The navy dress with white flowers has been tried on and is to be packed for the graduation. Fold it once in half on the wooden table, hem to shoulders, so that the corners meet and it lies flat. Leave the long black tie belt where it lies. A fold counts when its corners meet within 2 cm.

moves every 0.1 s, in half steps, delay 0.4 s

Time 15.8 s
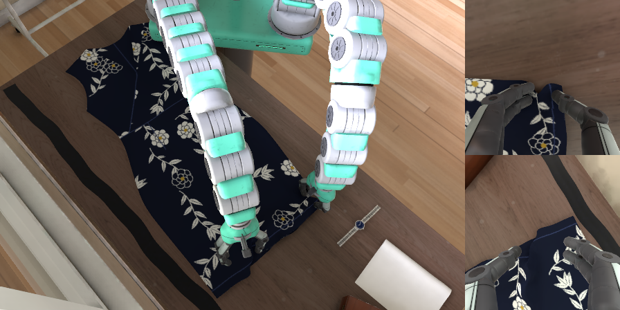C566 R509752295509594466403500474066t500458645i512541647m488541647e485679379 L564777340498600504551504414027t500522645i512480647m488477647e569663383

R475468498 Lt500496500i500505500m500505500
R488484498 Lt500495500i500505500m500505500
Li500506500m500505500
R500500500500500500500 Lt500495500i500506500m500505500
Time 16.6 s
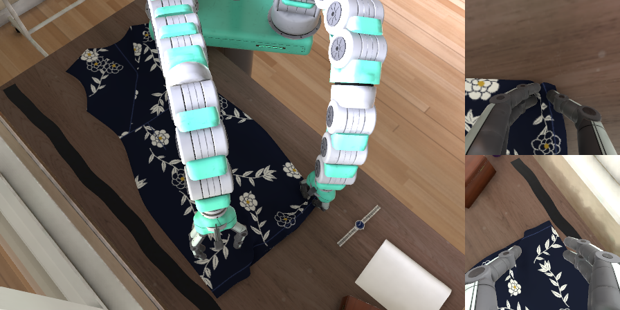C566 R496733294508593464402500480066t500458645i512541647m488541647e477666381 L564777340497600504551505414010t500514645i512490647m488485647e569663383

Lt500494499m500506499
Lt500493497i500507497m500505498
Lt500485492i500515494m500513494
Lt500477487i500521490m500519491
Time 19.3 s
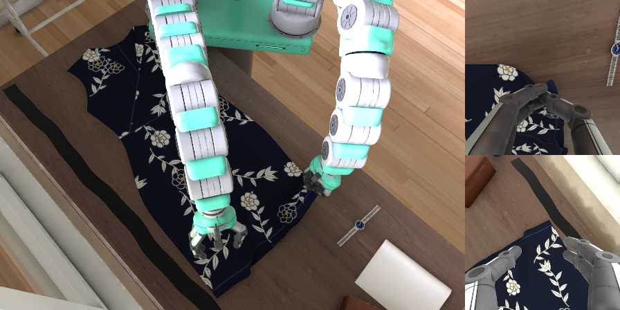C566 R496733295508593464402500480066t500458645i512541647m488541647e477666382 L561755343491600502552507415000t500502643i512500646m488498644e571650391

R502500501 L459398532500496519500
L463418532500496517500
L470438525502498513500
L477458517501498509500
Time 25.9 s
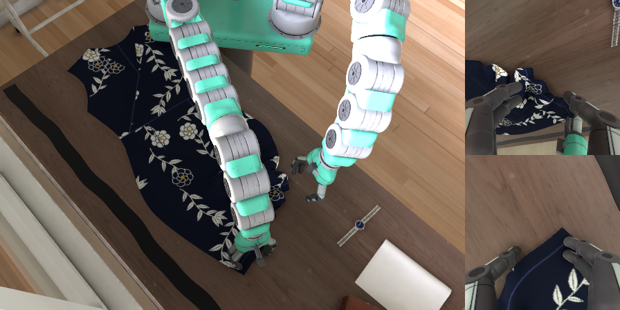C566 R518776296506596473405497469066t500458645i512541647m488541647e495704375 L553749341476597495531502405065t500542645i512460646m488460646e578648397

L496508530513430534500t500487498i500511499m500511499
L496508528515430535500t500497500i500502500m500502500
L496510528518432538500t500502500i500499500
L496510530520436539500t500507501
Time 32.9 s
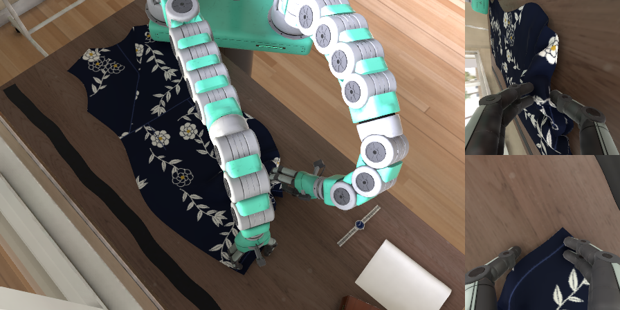C566 R519776296506596473405497470066t500458645i512541647m488541647e495704375 L536766349432564537556577470023t500519645i512479646m488479646e580684373

Lt500495500i500504500m500504500
Lt500495500i500504500m500505500
Lt500495500i500504500m500505500
Rm500502501 Lt500494500i500504501m500506500
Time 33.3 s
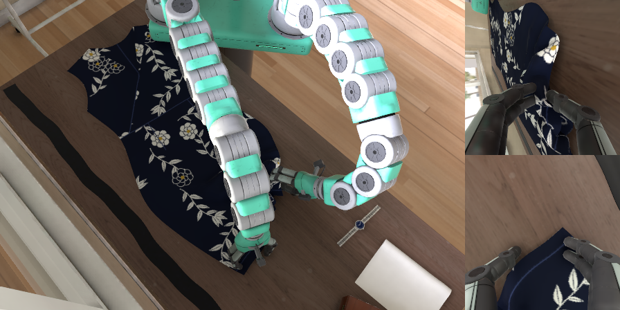C566 R519776296506596473405497470066t500458645i512541647m488541647e495704375 L536766349432564537556577470014t500514645i512483646m488483646e580684373

Lt500494499i500504500m500506499
Lt500494499i500505500m500507499
Lt500497499i500507499m500508499
Lt500498499
Li500507499m500503499
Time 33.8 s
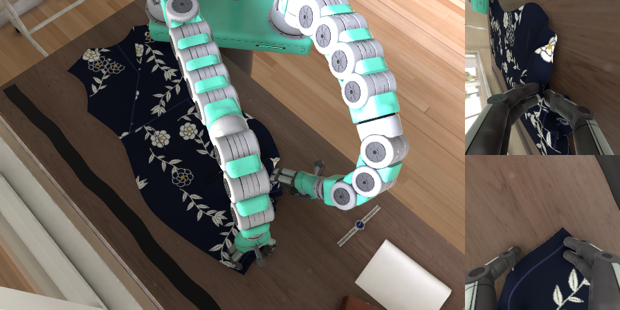C566 R518776296506596473405497469066t500458645i512541647m488541646e494704375 L536766349432564537556577470004t500508646i512487647m488487647e580684373

Li500508499m500502498
hold
Li500508498
Lt500490495i500508496m500509496
Lt500481490i500514492m500517493
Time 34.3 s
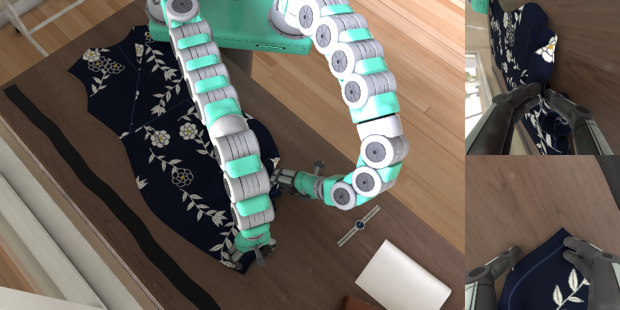C566 R518776296506596473405497469066t500458645i512541647m488541646e494704375 L536766349432564537556577470003t500509647i512491648m488488649e580684373

Lt500473485i500520489m500523490
Lt500473484m500523489
L497502501i500521489
Rm500502501 Lm500522490
hold
L497500501
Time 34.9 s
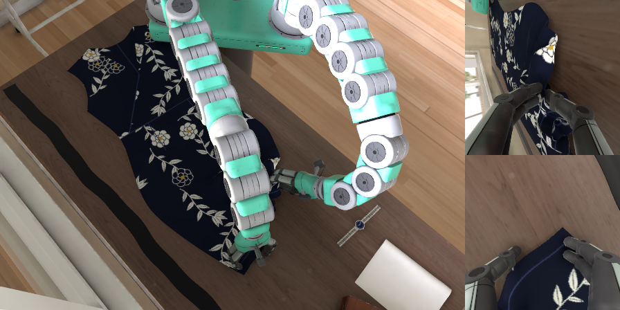C566 R518776296506596473405497469066t500458645i512541647m488541646e494704375 L536766349432564537556577470001t500509646i512492648m488489647e580684373

hold
hold
hold
L497502501
hold
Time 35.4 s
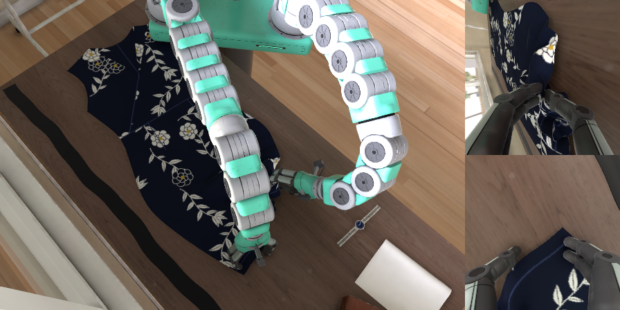C566 R518776296506596473405497470066t500458645i512541647m488541647e494704375 L536767349432564536556577470001t500509646i512492648m488489647e580684373

hold
L497500501
hold
hold
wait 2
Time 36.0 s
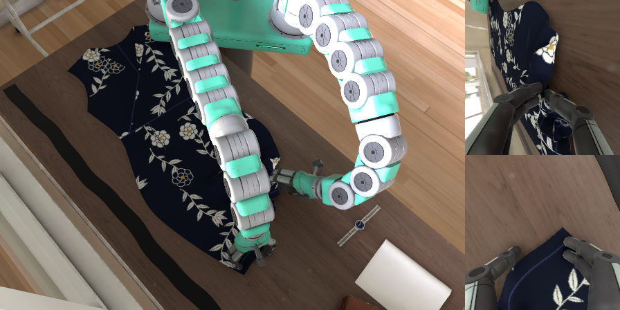C566 R518776296506596473405497470066t500458645i512541647m488541647e494704375 L535767349432564536556577470001t500509646i512492648m488489647e580684373

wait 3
L504482501498494495500
L509464503498484489500
L513442505495476483500
L515434505496470482500
L514424507494466481500
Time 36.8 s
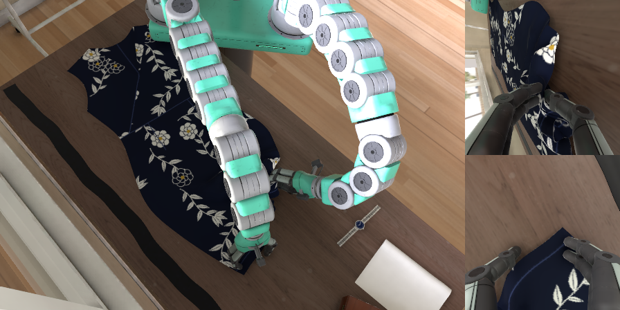C566 R518776296506596473405497470066t500458645i512541647m488541647e494704375 L535767349433564536557577470001t500509646i512492648m488489647e580684374

L516420508494460481500
L516414508493458483500e521392586
L514412509492456487500e511396589
L513412511491454488500
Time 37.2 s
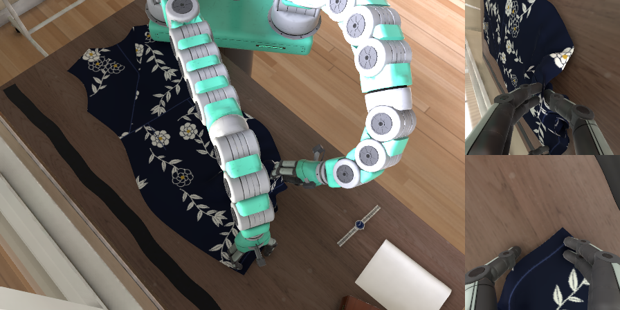C566 R518776296506596473405497470066t500458645i512541647m488541647e495705375 L538755350435573522570568479001t500509646i512492648m488489647e584668383

L511410512491454490500
L509410512489454494500
L508412513488454498500
Rm500502500 L509418512487456500500
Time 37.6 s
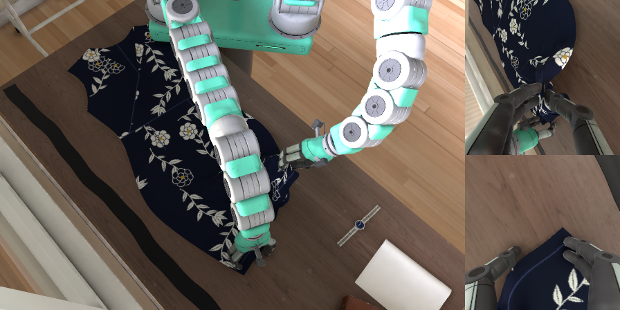C566 R518776296506596473405497470066t500458645i512541647m488541647e495705375 L541738352441581499581559499001t500509646i512492647m488489647e589647400

L507424511489462502500
L503442510490470503500
L502458507492478504500
L501474504495488502500
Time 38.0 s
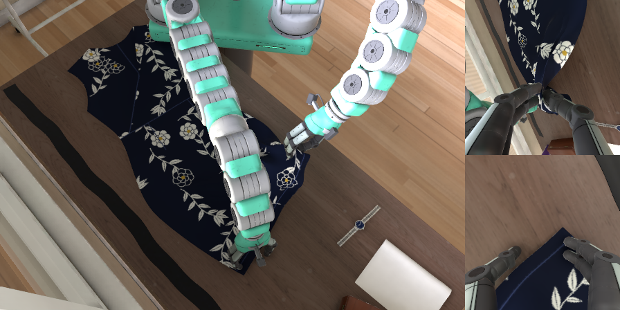C566 R518776296506596473405497470066t500458645i512541647m488541647e495705375 L543720354449582473580556521000t500508646i512493647m488489648e587629421

Rm500505501 L501486503497494501500m500523488
L502494501
Rm500507502
hold
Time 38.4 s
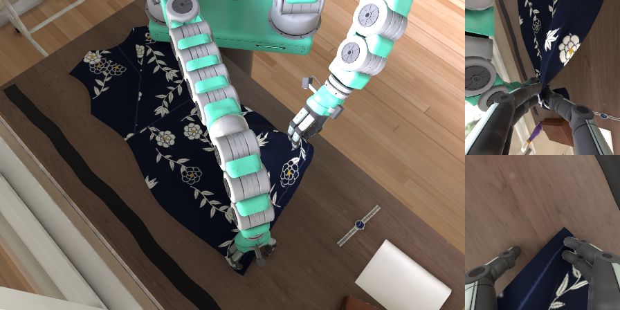C566 R519776296506596473405497470065t500458645i512541647m488539646e495704375 L543710355455579459573559533001t500508646i512494647m488488649e584621435

Rm500508502
hold
Rm500509501
hold
Rm500509501
Rm500510501
